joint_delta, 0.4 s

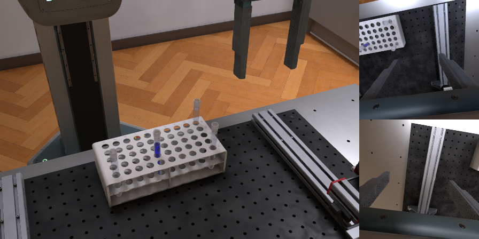R joints 91 34 -65 78 85 -115 42, 693 -275 209, 0 0 -100, 0 100 0, 128. L joints 97 36 -73 90 91 -108 52, 664 229 229, 9 -1 -100, 3 100 0, 86. Torso joints 606. Camera 1113 -114 555, -71 30 -63, 37 93 2

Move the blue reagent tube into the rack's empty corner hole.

R502499500497500498499500 L503520474738422628641443 T497
